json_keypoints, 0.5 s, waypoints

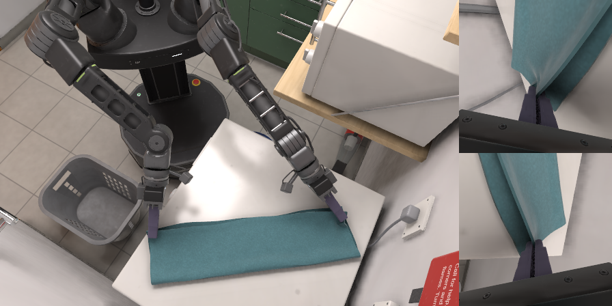R 767 -127 882, 67 -30 -68, 68 -10 72, 3. L 857 384 880, 71 42 -56, -65 9 -76, 3. Camera 1028 4 1810, -42 13 -90, 27 96 1
{"right": {"points": [686.0, -91.5, 963.0, 758.9, -126.1, 873.4, 774.5, -128.4, 889.9]}, "left": {"points": [771.0, 333.7, 947.5, 849.1, 385.1, 871.4, 864.1, 383.1, 888.8]}}

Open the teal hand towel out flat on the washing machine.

{"right": {"points": [683.2, -90.8, 961.5, 751.6, -124.8, 867.1, 776.1, -128.3, 893.0]}, "left": {"points": [765.4, 334.0, 945.8, 839.2, 386.0, 864.7, 862.5, 382.8, 892.0]}}
